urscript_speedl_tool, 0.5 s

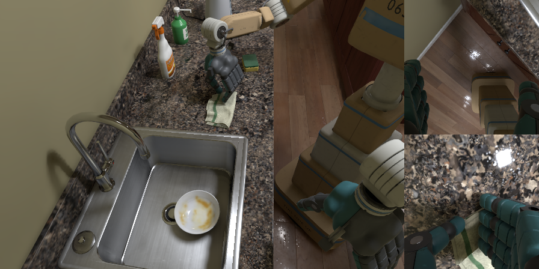R 33 749 862, 11 99 -6, 85 -12 -51, 23, tips 0 -25 180, 43 23 183, 14 23 183, -14 23 183, -43 23 183. L 253 613 200, 0 100 0, -58 0 82, 156, tips 0 97 180, 43 -93 183, 14 -93 183, -14 -93 183, -43 -93 183. Camera 1650, -6 77 64, 100 8 0

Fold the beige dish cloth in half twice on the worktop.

speedl(in_tool([-0.001, 0.001, -0.005, 0.00, 0.00, 0.00]), a=5) # right
rq_move(207) # right
set_thumb([0.000, -0.006, 0.001]) # right
set_index([0.000, 0.004, -0.002]) # right
set_middle([0.000, 0.004, -0.002]) # right
set_ring([0.000, 0.004, -0.002]) # right
set_little([0.000, 0.004, -0.002]) # right
speedl(in_tool([0.000, 0.000, 0.000, 0.00, 0.00, 0.00]), a=5) # left
rq_move(0) # left
set_thumb([0.000, 0.000, 0.000]) # left
set_index([0.000, 0.000, 0.000]) # left
set_middle([0.000, 0.000, 0.000]) # left
set_ring([0.000, 0.000, 0.000]) # left
set_little([0.000, 0.000, 0.000]) # left
